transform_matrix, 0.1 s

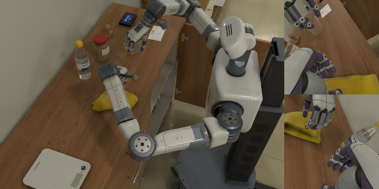R 484 -189 933, 2 0 -100, 78 63 1, 36, tips 15 21 124, 21 72 126, 4 72 125, -12 73 122, -27 75 109. L 524 1 881, 0 -4 -100, 8 100 -4, 34, tips 15 -22 125, 21 -71 125, 4 -71 125, -12 -72 122, -27 -74 109. Base. Camera 279 1005 1987, 10 -65 -75, -99 -15 0
right matrix: -0.631 0.775 0.016 0.484 0.776 0.631 0.004 -0.189 -0.008 0.015 -1.000 0.933; gripper: 0.036; thumb: 0.015 0.021 0.124; index: 0.021 0.072 0.126; middle: 0.004 0.072 0.125; ring: -0.012 0.073 0.122; little: -0.027 0.075 0.109
left matrix: -0.997 0.077 -0.005 0.524 0.078 0.996 -0.038 0.001 0.002 -0.038 -0.999 0.881; gripper: 0.034; thumb: 0.015 -0.022 0.125; index: 0.021 -0.071 0.125; middle: 0.004 -0.071 0.125; ring: -0.012 -0.072 0.122; little: -0.027 -0.074 0.109
base: 0.000 0.000 0.000

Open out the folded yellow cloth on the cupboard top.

right matrix: -0.686 0.727 0.009 0.491 0.727 0.686 0.000 -0.187 -0.006 0.006 -1.000 0.928; gripper: 0.037; thumb: 0.015 0.021 0.125; index: 0.021 0.073 0.125; middle: 0.004 0.073 0.125
left matrix: -0.966 0.258 -0.016 0.532 0.258 0.965 -0.044 -0.004 0.004 -0.047 -0.999 0.875; thumb: 0.015 -0.023 0.124; index: 0.021 -0.072 0.125; ring: -0.012 -0.073 0.122; little: -0.027 -0.075 0.109
